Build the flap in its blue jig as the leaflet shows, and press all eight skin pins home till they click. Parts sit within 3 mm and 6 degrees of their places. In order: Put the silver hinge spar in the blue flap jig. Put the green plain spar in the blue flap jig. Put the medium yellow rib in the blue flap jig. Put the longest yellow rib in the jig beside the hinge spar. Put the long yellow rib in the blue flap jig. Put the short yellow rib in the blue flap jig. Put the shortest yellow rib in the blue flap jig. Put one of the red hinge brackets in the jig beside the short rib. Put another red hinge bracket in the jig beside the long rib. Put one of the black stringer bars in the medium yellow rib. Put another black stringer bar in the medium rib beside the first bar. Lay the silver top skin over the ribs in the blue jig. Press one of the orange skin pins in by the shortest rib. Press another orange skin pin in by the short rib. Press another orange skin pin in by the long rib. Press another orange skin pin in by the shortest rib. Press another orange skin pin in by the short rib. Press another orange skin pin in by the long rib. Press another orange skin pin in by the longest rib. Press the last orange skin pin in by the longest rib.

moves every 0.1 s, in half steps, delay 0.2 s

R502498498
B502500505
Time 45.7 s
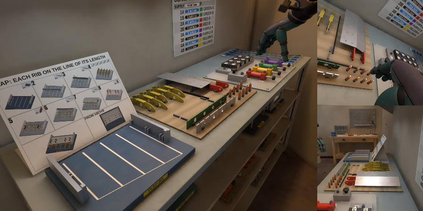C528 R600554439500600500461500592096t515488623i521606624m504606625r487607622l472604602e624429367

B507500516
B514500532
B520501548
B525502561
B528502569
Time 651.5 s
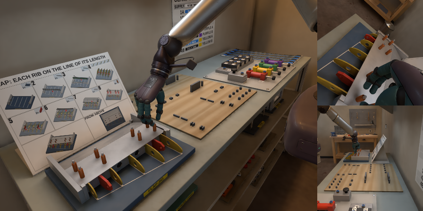C528 R492586392501600502433502426021t515529624i524565625m507564625r490540566l479539560e575478416

R502464500
R502474500
R502484500
R502490500
hold
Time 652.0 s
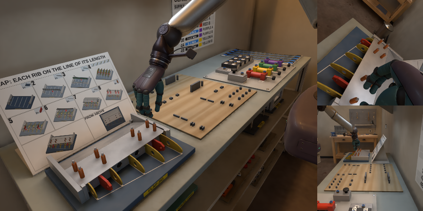C528 R491578392501600502433502426021t515529624i524565625m507564625r490540566l479539560e578474413

hold
hold
R489500489
R475502477
R450504460
R431504447498500500500
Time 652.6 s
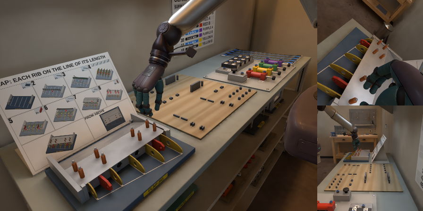C528 R491578392501600502433502426021t515529624i524565625m507564625r490540566l479539560e578474412

R419502436
R414500428
R412498426
R410498428498500502500
R410498428
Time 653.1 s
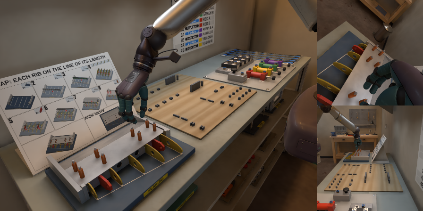C528 R478579382501600501433502426021t515529624i524565625m507564625r490540566l479539560e566477409

R414502430
R423510434
R431518441
R448522455
R462522468
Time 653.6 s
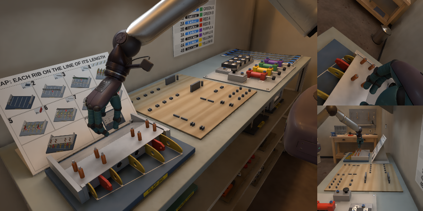C528 R461579368501600500433501426021t515529624i524565625m507564625r490540566l479539560e552483401

R479514481
hold
hold
hold
hold
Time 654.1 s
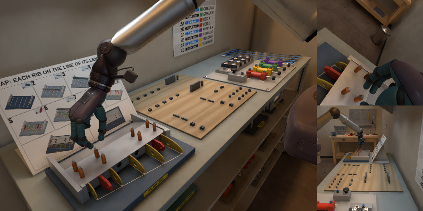C528 R453583362501600500433501426021t515529624i524565625m507564625r490540566l479539560e544488397

R502504500
R502510500
R504520500
R504528500
R504532500
R502532500
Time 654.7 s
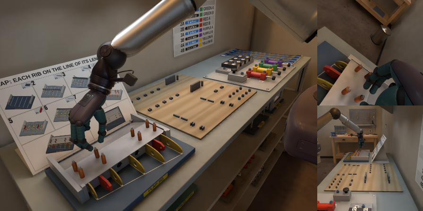C528 R452584362501600500433501426021t515529624i524565625m507564625r490540566l479539560e544489397

R502526500
R502518502
R502512502
hold
R502500500
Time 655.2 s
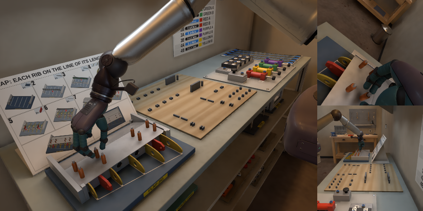C528 R452590362501600500433501426021t515529624i524565625m507564625r490540566l479539560e542492398

Rt500504500i500497500m500496500
hold
Rt499504500i500496500m500496500
Rt499504500i500496500m500496500
Rt500504500i500496500m500496500
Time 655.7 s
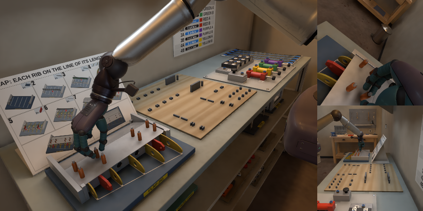C528 R452591362501600500433501426015t516532624i524563625m507561625r490540566l479539560e542493398

Rt500504500i500496500m500496500
Rt500504500i500496500m500495500
Rt500502500i500496500m499500500
Rt500501500i499500500m500499500
Rt501505498i499499499m500498499r500500499l500500499
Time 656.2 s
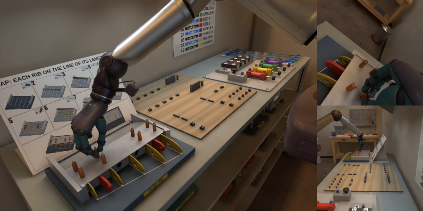C528 R452591362501600500433501426005t515536625i524557625m507556626r490540566l479539560e542493398

Rt501507498i499498499m500497499r500500497l501500497
hold
Ri500497499r500500497l501500497
Rr500500497
Rm500497498r500500497l500500498
Rt500507498i499496499m500496498l500501498
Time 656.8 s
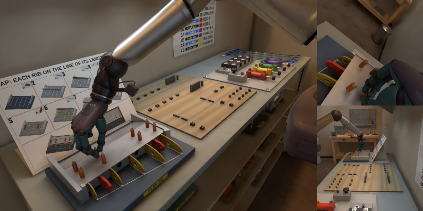C528 R452591362501600500433501426004t515538624i524557625m506556625r490540562l479539556e542493398

R504504500t500509497r500501497l500501498
R504510500l500501498
R504516500t501509497i499495498m500496498r500501498l500501498
R504518500t501510497m499495498r500501498l500501498
Rt501511496i499494498
R504512500t501513496m500495498r500501499
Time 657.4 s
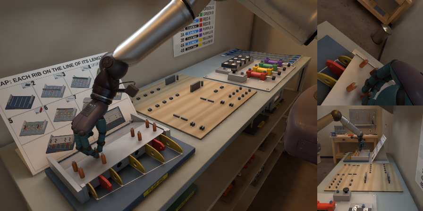C528 R452592362500600500433500426002t515538624i524557625m506555625r490541558l479541553e542493398

hold
R504510500m500495498r499501499
R504512500
R504514500
hold
hold
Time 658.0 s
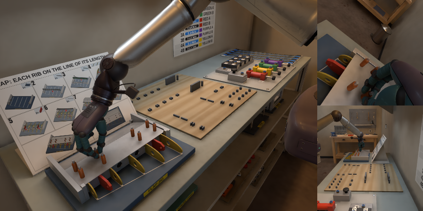C528 R452593362500600500433500426001t515539624i524556625m506554624r490542556l478541551e541494399

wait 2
R504508500
R506506498
R506504500
R506500500
R506498500
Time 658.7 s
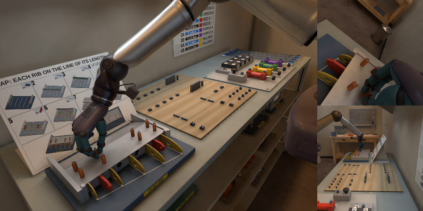C528 R452593362500600500433500426000t515539624i524556625m506553624r490542556l478541551e541494399

R504498498
R504496498
hold
hold
Rt501508497i498496499m500498499
hold
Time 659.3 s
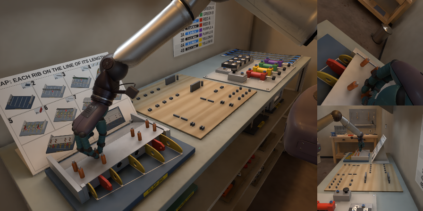C528 R452593362501600500433501426001t515539624i524556625m506553624r490542556l478541551e541493399

hold
hold
R502496500
hold
hold
hold
R502494502
hold
R502492502
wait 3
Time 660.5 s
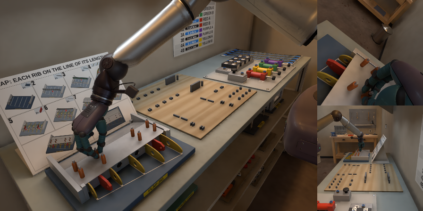C528 R452592362501600500433501426002t515539624i524557626m506554624r490542556l478541551e541493399

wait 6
R502494500
hold
R502492502
hold
hold
hold
hold
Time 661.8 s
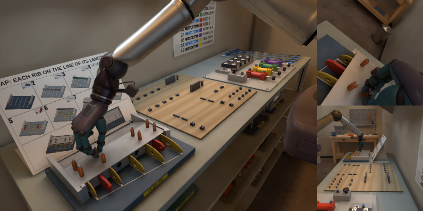C528 R452592362501600500433501426002t515539624i524557626m506554625r490542556l478541551e542493399

R502496500t500507498i499495498
R504498500
hold
R504500500
R504500498
R504500498
R504500498
R502500500
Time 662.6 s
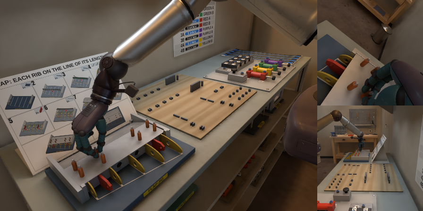C528 R452592362501600500433501426002t515539624i524557625m506554625r490542556l478541551e542493399

R502500500
R502502502
hold
R502502502
R502502500
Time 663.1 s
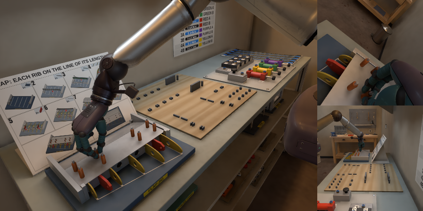C528 R452592362501600500433500426002t515539624i524557625m506554624r490542556l478541551e541493399

Rt500508497m500496498
Rt500510497i499495498
R504502500t500511496i499494498m500495498
hold
hold
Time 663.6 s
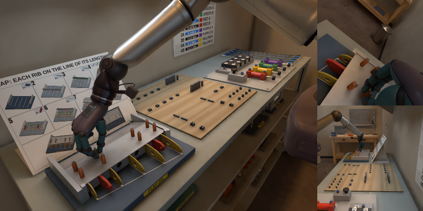C528 R452593362501600500433500426001t515539624i524557625m506553624r490542556l478541551e541494399

R504500500t500506498i499497499m500498499
R504498500t500499500i499500500m500500499
R502496500t500498500i500502500m500502500
Rt500496500i500504500m500504500
R502494500t500492500i500508500m500510501r500499502l500499502
Ri499508500m500511501r501497503l500499504
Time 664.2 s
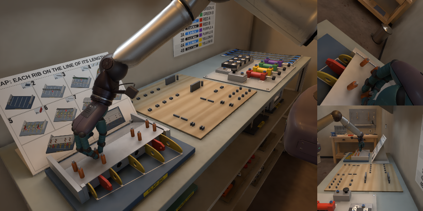C528 R452593362501600500433500426004t515537624i524558626m506554624r490542556l478541551e541494399

Ri499503500m500506501r500499506l500499503
Rr500499504l501499505
hold
Rr500500502l501499503
Rr500500502l500500502
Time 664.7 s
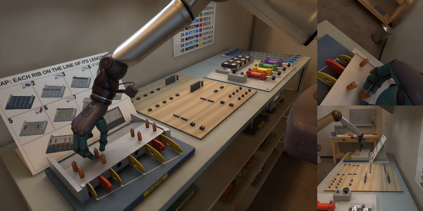C528 R452592362501600500433501426020t515529624i524565625m506565625r490540562l479540557e541493398

Rr500500502
R504500500r500500502l500500501
Rr500500502
hold
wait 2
R502488500
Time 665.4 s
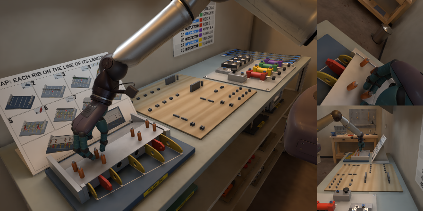C528 R452592362501600500433501426020t515529624i523565625m506565625r490540566l478539560e541493399

R504478500
R502460500
R504448502
R506436502
R512430503t500496500i500504500m500504500
R528420505
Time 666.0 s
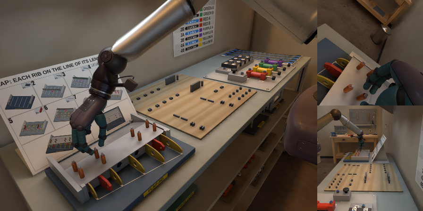C528 R452587362501600500433500426020t515529624i523565625m506565625r490540566l478539560e543491398

R547414510t500494500i500505500m500506500
R573424520t500492500i500508500m500508500
R594440531t500495500i500505500m500505500
R610458543t500488500i500512500m500511500
R617466548t500495500i500505500m500505500
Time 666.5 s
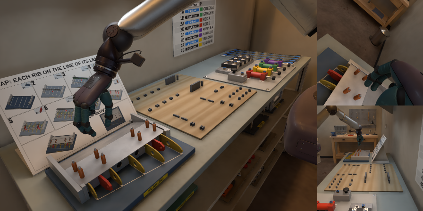C528 R458573363500600500433500426034t515522624i523571625m506572625r490540566l478539560e551480398

R621470550t500485500i500514500m500514500
R623470548t500496500i500504500m500504500
R622468546t500486500i500513500m500513500
R618468544t500495500i500504500m500504500
R610470541t500485500i500514500m500515500
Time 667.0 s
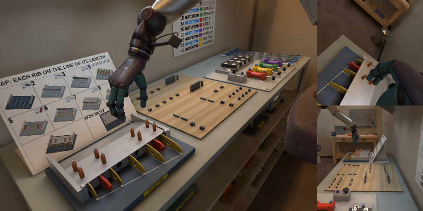C528 R482566373500600500433500426063t515508624i524586626m506586626r490540566l478539560e570469403

R602472537t500494500i500506500m500506500
R582478530t501489498i500511498m500512499
R561482523
R539490514i500507498
Rm500502500
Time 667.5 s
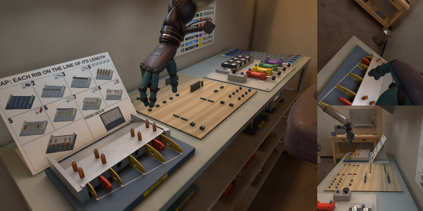C528 R501560380500600500433500426095t515492624i524601626m506603625r490540566l478539560e590461402

Rt500499500
hold
hold
hold
hold
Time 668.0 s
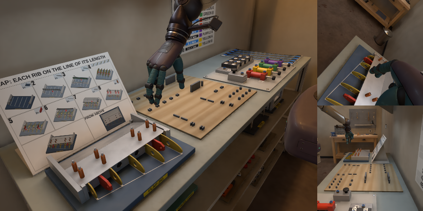C528 R504559382500600500433500426096t515488623i524606624m506607625r490540566l478539560e594460401

hold
hold
hold
hold
hold
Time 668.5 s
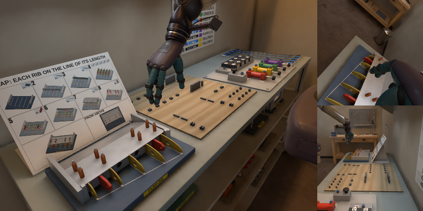C528 R504559382501600500433500426096t515488623i524606624m506607625r490540566l478539560e594460401

hold
hold
hold
hold
hold
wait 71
done
